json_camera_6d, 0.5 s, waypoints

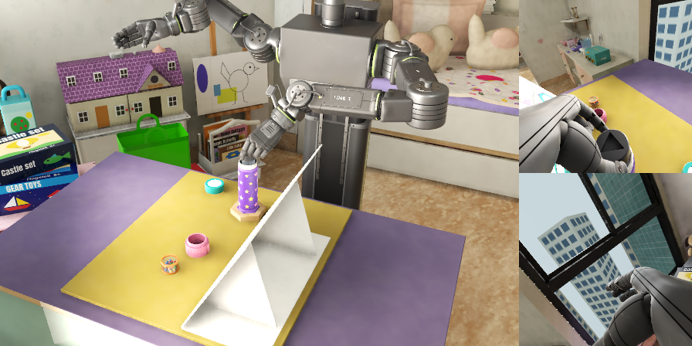R -342 -346 1422, -46 70 -55, -87 -25 41, 81, tips 13 -10 103, 18 89 104, 3 89 105, -11 90 102, -24 88 86. L -29 -50 1384, -41 59 70, 57 -43 70, 24, tips 13 -12 105, 12 -60 105, 5 -38 52, -9 -36 47, -18 -35 43. Base. Camera 868, 0 -86 -52
{"right": {"position": [-0.342, -0.346, 1.422], "rotation": [-0.153, -0.667, -0.729, -0.875, -0.252, 0.414], "gripper": 0.081, "thumb": [0.013, -0.010, 0.103], "index": [0.018, 0.089, 0.104], "middle": [0.003, 0.089, 0.105], "ring": [-0.011, 0.090, 0.102], "little": [-0.024, 0.088, 0.086]}, "left": {"position": [-0.029, -0.050, 1.384], "rotation": [-0.714, -0.682, 0.159, 0.569, -0.433, 0.699], "gripper": 0.024, "thumb": [0.013, -0.012, 0.105], "index": [0.012, -0.060, 0.105], "middle": [0.005, -0.038, 0.052], "ring": [-0.009, -0.036, 0.047], "little": [-0.018, -0.035, 0.043]}, "base": [0.000, 0.000, 0.000]}

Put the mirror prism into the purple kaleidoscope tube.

{"right": {"position": [-0.341, -0.346, 1.422], "rotation": [-0.152, -0.667, -0.729, -0.875, -0.253, 0.413], "gripper": 0.081, "thumb": [0.013, -0.010, 0.103], "index": [0.018, 0.089, 0.104], "middle": [0.003, 0.089, 0.105], "ring": [-0.011, 0.090, 0.102], "little": [-0.024, 0.088, 0.086]}, "left": {"position": [-0.029, -0.036, 1.392], "rotation": [-0.714, -0.682, 0.159, 0.569, -0.433, 0.699], "gripper": 0.009, "thumb": [0.012, -0.022, 0.104], "index": [0.014, -0.051, 0.104], "middle": [0.005, -0.038, 0.052], "ring": [-0.009, -0.036, 0.046], "little": [-0.018, -0.035, 0.043]}, "base": [0.000, 0.000, 0.000]}
